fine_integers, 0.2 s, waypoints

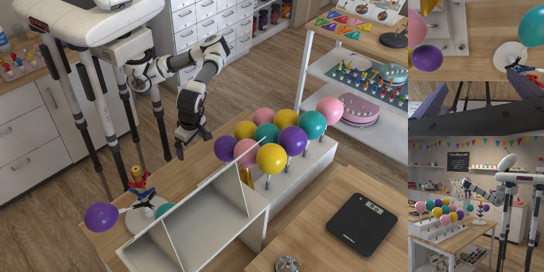R 655 -165 1138, -13 8 -99, 5 -99 -9, 110. Base. Camera 1250 -767 2004, -47 54 -70, 78 63 -5
65482,-16459,113834,-30487,-843,1913,11000,0,0,0

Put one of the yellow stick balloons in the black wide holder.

69710,-12735,114247,-30370,-2929,742,11000,-1,14,0
